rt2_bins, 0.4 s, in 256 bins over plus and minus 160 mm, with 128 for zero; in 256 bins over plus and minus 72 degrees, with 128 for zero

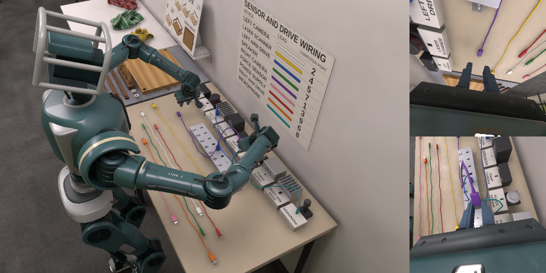R 559 -150 190, -2 65 -76, 100 1 -2, 16. L 496 277 122, 1 47 -88, -100 2 0, 25. Base. Camera -12 -936 1167, 33 64 -70, 89 -46 0

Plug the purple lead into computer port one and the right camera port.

0 128 128 128 128 128 128 255 122 139 81 172 127 129 197 128 128 128
